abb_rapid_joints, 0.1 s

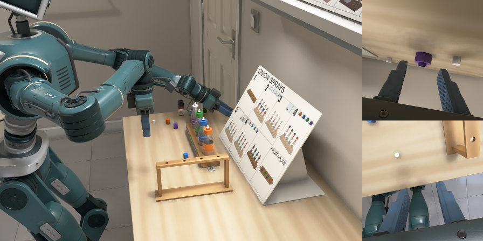R joints 95 62 -85 125 -83 96 -116, 362 -233 1030, 1 0 -100, 0 -100 0, 39. L joints 67 21 -83 63 -152 39 57, 720 111 887, 80 -14 -59, 17 99 0, 44. Torso joints 411. Base. Camera 301 -1313 1575, 14 89 -44, 98 -17 -4
T_ROB_R: MoveAbsJ [95.3,61.9,-85.2,125.4,-82.6,96.0,-115.7], vmax, fine, tool0;
T_ROB_R: g_MoveTo 38.7;
T_ROB_L: MoveAbsJ [67.0,21.1,-82.7,62.7,-152.2,38.7,57.2], vmax, fine, tool0;
T_ROB_L: g_MoveTo 43.6;
Set_torso [410.7];
Set_base [0.0,0.0,0.0];

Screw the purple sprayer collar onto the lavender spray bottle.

T_ROB_L: MoveAbsJ [67.1,16.9,-83.0,54.0,-150.1,34.4,54.2], vmax, fine, tool0;
Set_base [0.0,0.2,0.0];
